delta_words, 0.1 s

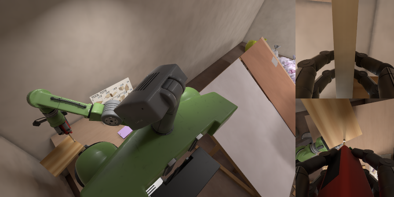R -436 697 399, 1 100 1, -59 -1 81, 21, tips 19 -18 145, 18 19 145, -18 16 145, -18 -16 145. L -422 973 391, -86 -1 51, -51 0 -86, 11, tips 19 13 145, 18 -13 146, -18 -13 146, -18 14 146. Base. Camera 1158, 3 74 68, 100 -3 0

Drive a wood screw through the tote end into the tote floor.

R right 1 down 7 away 1 close 15t497533481i506450458m507455468r507547464 L left 1 up 1 tipaway 0 close 11t500466478i500548461m500547462r500453464 B500500500
